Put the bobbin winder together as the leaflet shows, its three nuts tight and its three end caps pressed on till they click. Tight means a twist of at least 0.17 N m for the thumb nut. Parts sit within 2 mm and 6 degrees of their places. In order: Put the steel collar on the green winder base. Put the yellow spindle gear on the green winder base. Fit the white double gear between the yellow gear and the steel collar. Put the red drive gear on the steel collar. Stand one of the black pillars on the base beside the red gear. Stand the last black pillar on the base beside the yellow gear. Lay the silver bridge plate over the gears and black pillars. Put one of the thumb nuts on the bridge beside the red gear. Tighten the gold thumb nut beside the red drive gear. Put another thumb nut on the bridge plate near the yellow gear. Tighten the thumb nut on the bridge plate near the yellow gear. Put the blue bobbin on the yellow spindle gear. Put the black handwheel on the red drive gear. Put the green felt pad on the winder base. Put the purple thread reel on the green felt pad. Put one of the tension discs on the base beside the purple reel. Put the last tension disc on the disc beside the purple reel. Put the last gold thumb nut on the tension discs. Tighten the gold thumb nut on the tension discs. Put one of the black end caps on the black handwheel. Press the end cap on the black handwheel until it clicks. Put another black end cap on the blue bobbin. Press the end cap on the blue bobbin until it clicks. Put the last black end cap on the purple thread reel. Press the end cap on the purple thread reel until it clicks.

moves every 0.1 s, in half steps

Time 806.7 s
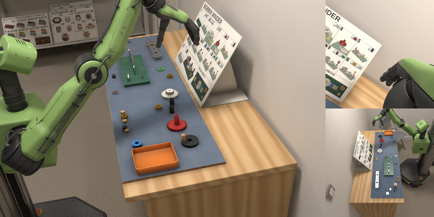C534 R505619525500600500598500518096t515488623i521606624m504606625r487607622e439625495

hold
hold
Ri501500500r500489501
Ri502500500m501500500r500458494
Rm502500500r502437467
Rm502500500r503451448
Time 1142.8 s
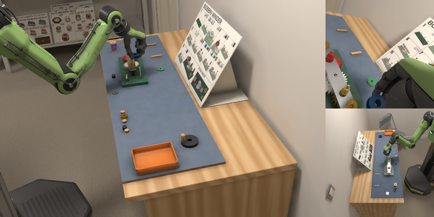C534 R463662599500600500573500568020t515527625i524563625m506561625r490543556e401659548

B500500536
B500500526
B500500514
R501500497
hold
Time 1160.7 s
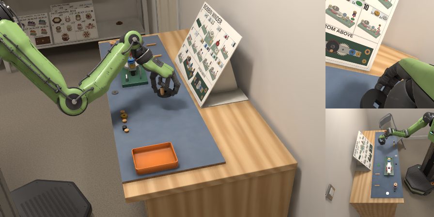C534 R492673542500600500597500474051t516513624i525579626m506579625r490542556e417656503

R482492552502476499500
R483492550502476499500
R482492552500476500500
R482492552501476502500
R482492552501476502500
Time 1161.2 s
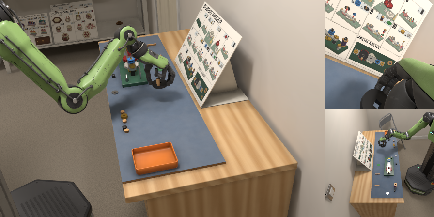C534 R487670555500600500600500496051t516513624i525579626m506579625r490542556e415659512

R481492550500476500500
R481492550500476500500
R481490550500476500500
R482492552502478499500
R482492552502478499500
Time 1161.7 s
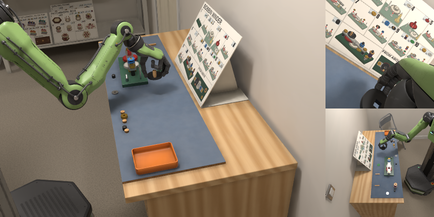C534 R483668568500600500598500517051t516513624i525579626m506579625r490542556e413660521

R482492552500478500500
R481492550500478500500
R481492550500478500500
R482492552500478500500
R482492552500478500500
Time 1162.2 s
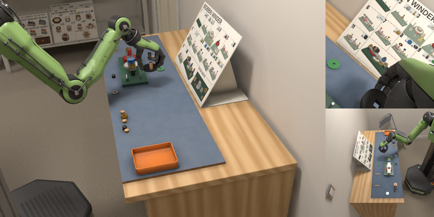C534 R478666581500600500593500537051t516513624i525579626m506579625r490542556e410660532

R481492550500478500500
R481492550500480500500
R481492550501480502500
R482490552500480500500
R482490552500480500500
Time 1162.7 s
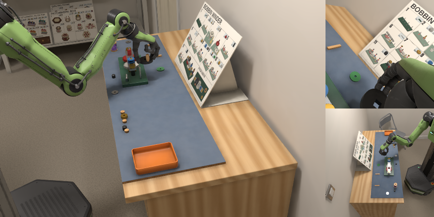C534 R473664594500600500584500554050t516513624i525579626m506579625r490542556e408659542

R481492550500480500500
R481492550500480500500
R481492550502480499500
R481492550502480499500
R481490550500480500500
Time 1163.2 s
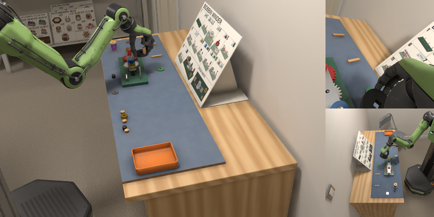C534 R469662607500600500573500569050t516513624i525579626m506579625r490542556e406656552

R485492540500486500500
R492496521
hold
R499500498500500500500
hold
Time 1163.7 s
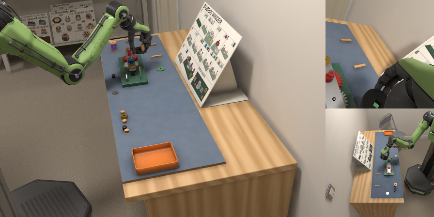C534 R467661611500600500569500572050t516513624i525579626m506579625r490542556e405654556

R500500500 B500500505
B500500519
R499500503 B500500537
B500500548
B500500548
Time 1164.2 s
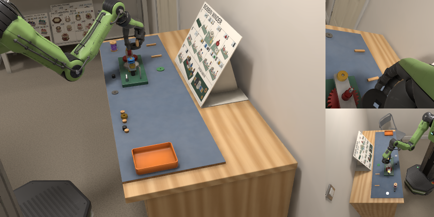C534 R459661626500600500561500579050t516513624i525579626m506579625r490542556e403654563

B500500536
B500500517
R500498496
R501498497
R500500500
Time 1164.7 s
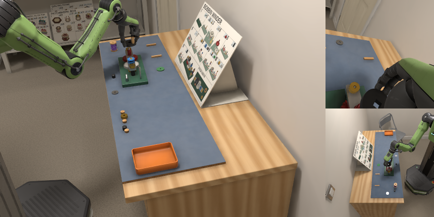C534 R455661632500600500558500582050t516513624i525579626m506579625r490542556e402654568

hold
hold
R492504510500496500500
R486510517501494502500
R487514515500494500500
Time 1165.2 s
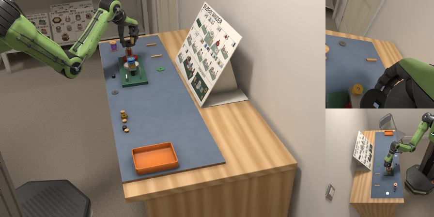C534 R453663634499600500555500583050t516513624i525579626m506579625r490542556e401654568

R494516507500498500500
R498510501
hold
hold
Rt502530493i497485497m500485497r500501500
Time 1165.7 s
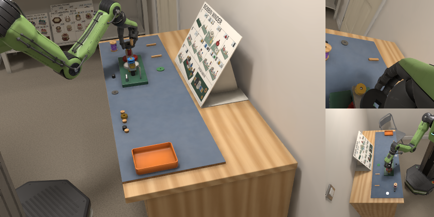C534 R453665634499600501555500583050t516513624i525579626m506579625r490543556e399655568

hold
hold
R500502500
R498504501
R498508501
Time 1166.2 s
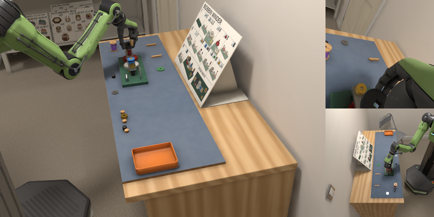C534 R453665635499600501555500584051t516513624i523579625m506579626r490543556e399655568

R499510503
R500512500
R500512500
R500512500
R500510500
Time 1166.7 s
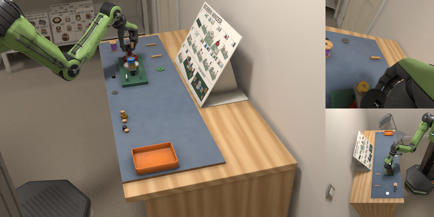C534 R453668635499600501555500584051t516513624i523579625m506579626r490543556e398656567

hold
R500502500
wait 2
R498500501500498500500t501530493m500485496
hold
R499502498
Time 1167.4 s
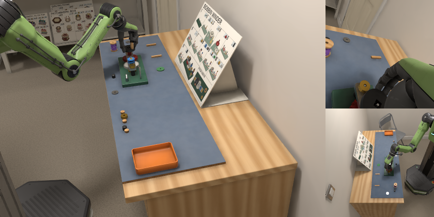C534 R453669635500600500554500584051t515513624i523579625m506579626r490543556e398656567

R499502498500500500500
hold
R502500499
R503502501
hold
R499500503
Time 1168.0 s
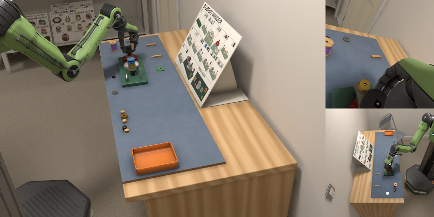C534 R453670635500600500555500584051t515513624i523579625m506579626r490543556e398656567

R498502501
R500506500
R499510498
R499510498
R500510500
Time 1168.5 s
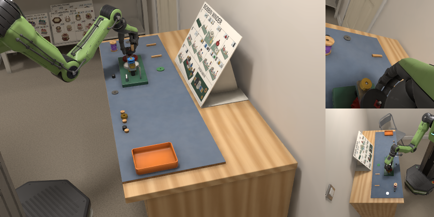C534 R453671635500600500555500584051t515513624i523579625m506579626r490543556e397657566

hold
hold
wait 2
R500502500
hold
R500504500
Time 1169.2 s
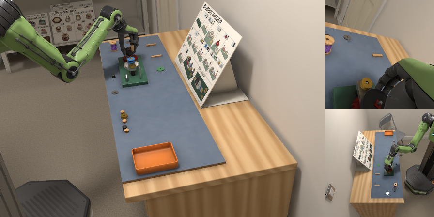C534 R453672635500600500555500584051t515513624i523579625m506579626r490543556e397657566

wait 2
Rt501520497i499490499m500490498
R500502500t500505500i500498500m500498500
Rt500499500i500501500m500501500
Rt500498500i500502500m500502500
Rt500497500i500503500m500503500
R500500500t500495500i500505500m500505500r500499501
Rt500494500i500507500m500506500r500498505
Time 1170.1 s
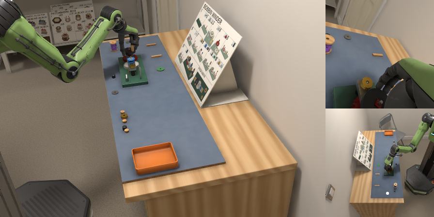C534 R453672635500600500555500584062t515507624i524584626m506584626r490543557e397657566

Rt500497500i500504500r500497506
Rr500498506
Rt500501500r500499505
hold
Rr500500502
hold
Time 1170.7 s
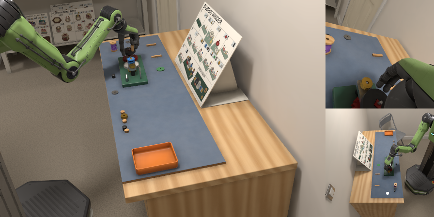C534 R453672635500600500555500584066t515506624i524587626m506587626r490540565e397657566

Rr500500501
R500494500
R500482500
R502468499
R507450497498502501500
R520442491498506501500
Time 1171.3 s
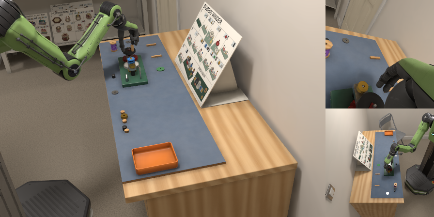C534 R453666634500600500555500584066t515506624i524587626m506587626r490540566e400655568

R544452480500516500500
R562472471500524500500
R560488472500522500500
R544498480500516500500
R522500490
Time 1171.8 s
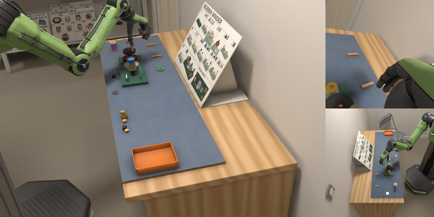C534 R466659629499600500568501573066t515506624i524587626m506587626r490540566e410651566

hold
hold
R502500499500500500500
hold
R500500500t500499500i499502500m500498499
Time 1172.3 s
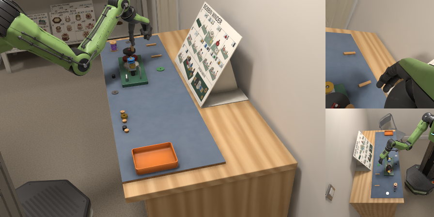C534 R467659629500600500569501573066t515506624i524587626m506587626r490540566e410651566

Rt500495501i497507501m499483493
Rt500488500i494513500m499463475
Rt501485499i494514498m500462459
Rt501488498i497510498m499479462
Ri498506498m501493476
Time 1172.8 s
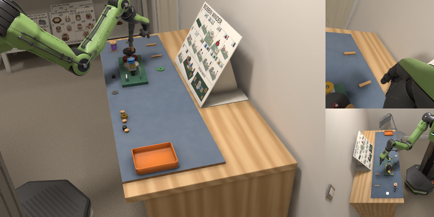C534 R467659628500600500569501573069t515490624i517604624m505545585r490540566e410651566

Ri498502499m501498493
Rt500499500m501499496
hold
R502504499t500510502i500489502
R513514494500504500500t500512502i500482498
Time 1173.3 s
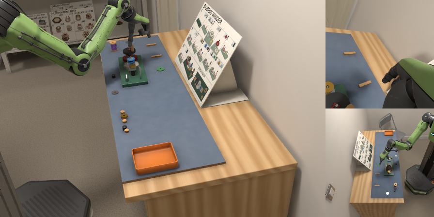C534 R467659629500600500569500573068t515490624i515602624m506544575r490540566e410651566

R527530487500510500500t500514501i500484495
R542546481500516500500i500487486
R554560475500518500500i501489486
R564568471501520497500i500496492
R564570468502520499500t499499497i500498496
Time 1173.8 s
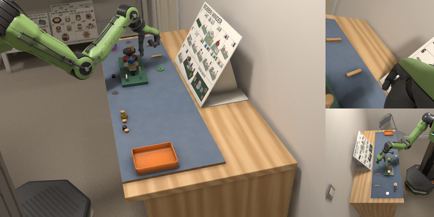C534 R478672623500600500578500563041t516504625i516578609m506544575r490540566e414652559

R554564473502518499500t500505493i500499498
R541552479500512500500t501511485
R523540487t501511484
R513528494501502497500t500508497i500496499m500500499r500500499
R504516498t499495504i500500501r500501500
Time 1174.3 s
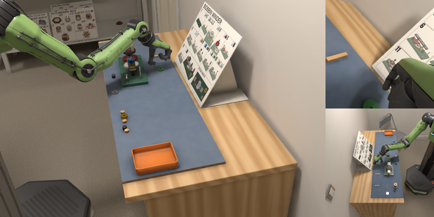C534 R488685619500600500583500555028t516517610i516576607m506544574r490540566e416653555

R501506497500500500500t500499498i500501500r500501500
Rt500504496i501496499m500500499r500500499
Rt500501494i500501500m500500501r500499500
Rt499500500i500499500m500500501
Rt500499498i499503501r500500501
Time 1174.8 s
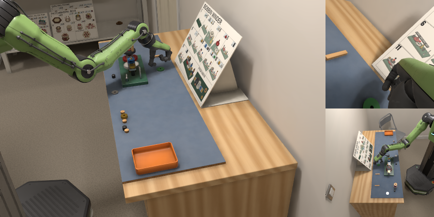C534 R488686619500600500584500555028t516516609i516575607m506544574r490540566e416653555

R499496503
hold
Rt500500499
hold
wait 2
R500504500
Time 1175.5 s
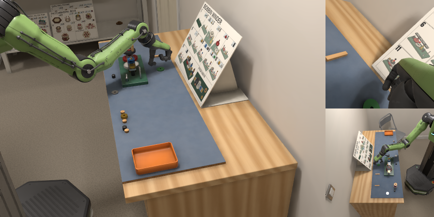C534 R488685619500600500583500555028t516517607i516577608m506544574r490540566e416653555

R499508498
R499510498
R500512500
R500512500
R500512500
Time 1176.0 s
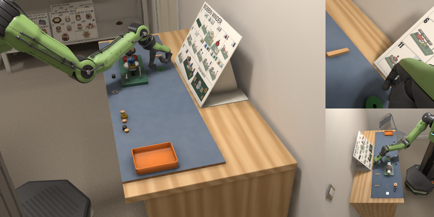C534 R488688619500600500583500555028t516517607i516577608m506544574r490540566e416653555

R500510500
R500512500
R500512500
R500512500
R500510500
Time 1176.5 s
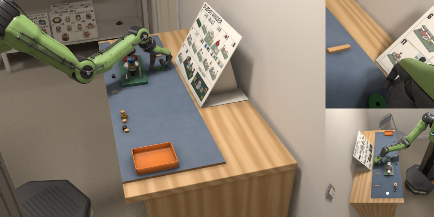C534 R488691619500600500583500555028t516517607i516577608m506544574r490540566e416653555

R500512500
R500512500
R498510501
R498506501
hold
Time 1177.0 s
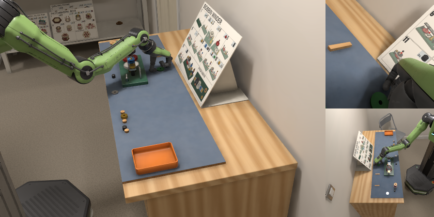C534 R488693619500600500583500555028t516517607i516577608m506544574r490540566e415654554

hold
Rt501505500i501495500
hold
Ri501495500
Rt500503500i500495501
hold
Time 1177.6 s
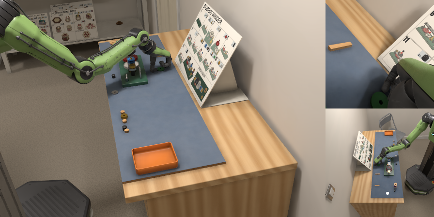C534 R488693619500600500583500555020t517522607i517571607m506544574r490540566e415654554

Ri500495501
Rt501503500i501495500
R499504498i500499500
Rt500501499i500498499m500500499r500500499
R499504498t500502498i501496498m500500497r500500497
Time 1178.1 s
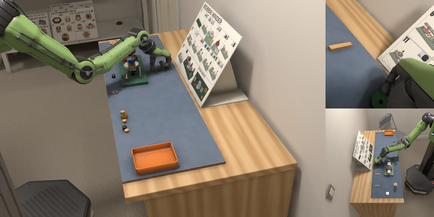C534 R488693619500600500583500555017t517523606i517568608m506544574r490540566e415654554

Rt500502499
Rt500503499i501495499m500500497r500500497
Rm500500497r500500497
Rm500500497r500500497
Rm500500497r500500497
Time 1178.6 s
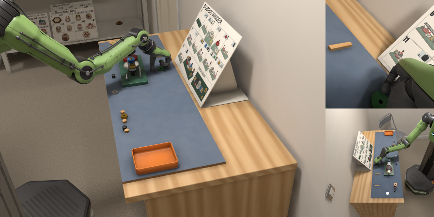C534 R488693619500600500583500555017t517524606i517568608m506544569r490540561e415654554

hold
Rm500500497r500501498
R500500500500502500500
R500492500501504502500
R500482500503506501500m500501499r500501499
R502472499503506501500
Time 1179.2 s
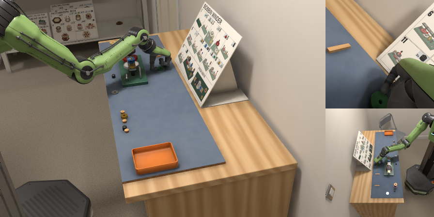C534 R488691619499600501585500553017t517524607i517568608m506544565r490542558e415654554

R498462492503508501500
R497450479503510501500
R491448458503516503500
R489454433503524503500
R486460412503530503500
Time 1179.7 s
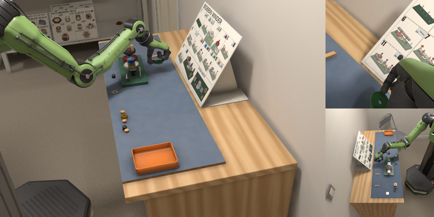C534 R486680611498600505591500542017t517524607i517568608m506545565r490542557e416656548

R484468404503532501500
R485476415501530502500
R489482433501526502500
R491486447501522502500
R493486451501520502500
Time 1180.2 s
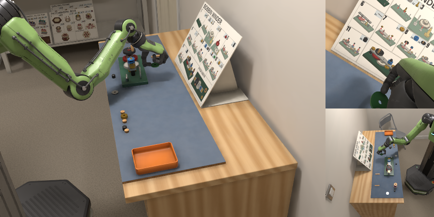C534 R483673591499600508598500518017t517524607i517568608m506545565r490542557e416660533

R493486451501522502500
R493486451501522502500
R490488450500522500500
R491486451502522499500
R491486451502524499500
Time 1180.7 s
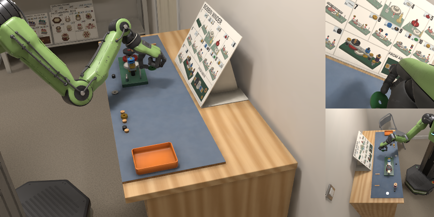C534 R480670578500600509600500498017t517524607i517568608m506545565r490542557e417660523

R493486451501526502500
R491486451501526502500
R491486451500526500500
R491486451501526497500
R491486451500522496500
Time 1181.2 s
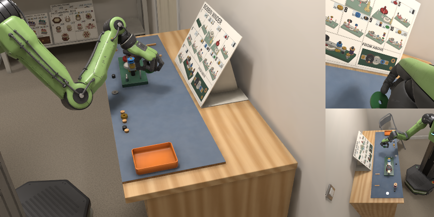C534 R478666565503599510597500474017t517524607i517568608m506545565r490542557e418658513

R491486451497520495500
R491486451497518495500
R492486453497516493500
R491486451495510489500
R491490462496506491500
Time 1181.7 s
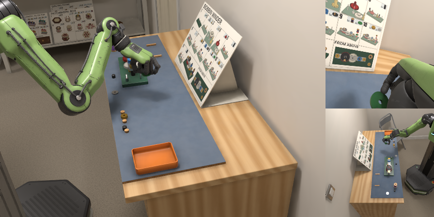C534 R476662552512599507591492460017t517524607i517568608m506545565r490542557e419654501

R496494482497502495500
hold
R501500502
hold
B500500496
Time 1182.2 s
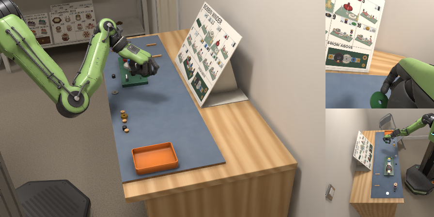C534 R476662550514599506591490459017t517524607i517568608m506545565r490542557e419653498

B500500482
B500500463
R499500498 B500500447
R498500496 B500500439
Rt499502499i501494497 B500500440
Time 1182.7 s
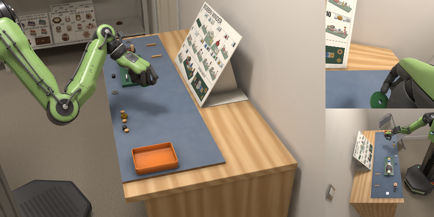C534 R476662529515599504584489447017t517524607i517568608m506545565r490542557e412653486

B500500449
B500500465
B500500484
R501500502
hold
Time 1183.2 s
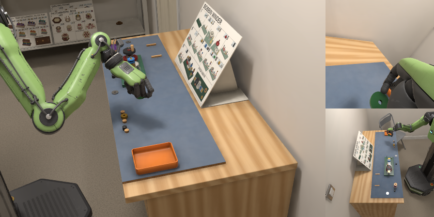C534 R473662513515599502578490438017t517524607i518568608m506545565r490542557e405653477

R501498502
hold
hold
hold
R499502518501492502500
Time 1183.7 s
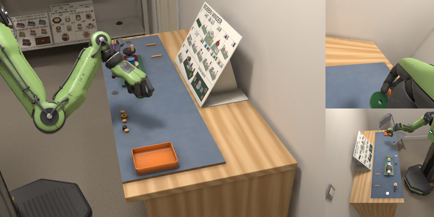C534 R473662514515599502579490439017t517524607i518568608m506545565r490542557e406653477

R498502534501482502500
R497504541501478502500
R495504542501478502500
R496504544501478502500
R496504544501476502500
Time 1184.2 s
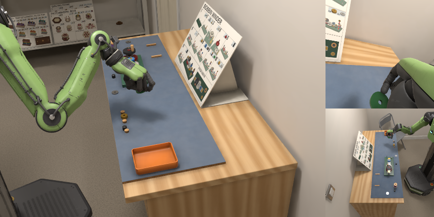C534 R472663524512599506589492456017t517524607i518568608m506545565r490542557e405658484

R497504546501476502500
R496506548501476502500
R497506550503476501500
R497504550501476502500
R497504550501476502500
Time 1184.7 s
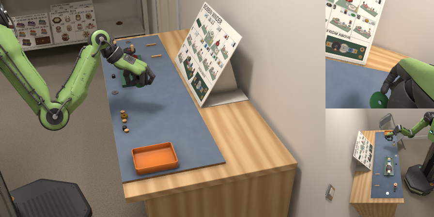C534 R471664537509599509597494477017t517524607i518568608m506545565r490542557e403662494

R496506553501476502500
R496506553501476502500
R495504551501478502500
R497504550501478502500
R497504550501478502500
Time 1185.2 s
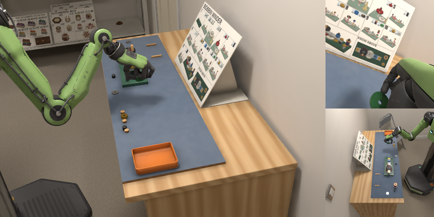C534 R470665550505599510600495497017t517524607i518568608m506545565r490542557e401665506

R495506551501478502500
R495504551501478502500
R498504552501480502500
R497506550501480502500
R497506550501480502500
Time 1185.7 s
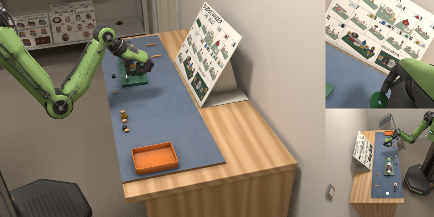C534 R469667563501599511599497516017t517524607i518568608m506545565r490542557e400666518

R495504555501478502500
R493506571501472502500
R493508589499466503500
R493508594499466503500
R493508585499470503500
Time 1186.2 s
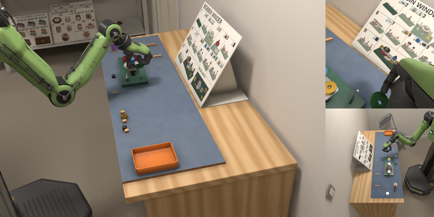C534 R467669584496599509591500542017t517524607i518568608m506545565r490542557e398664534

R494510567501476502500
R495512546500484500500
R497514528502490499500
R498516514
hold
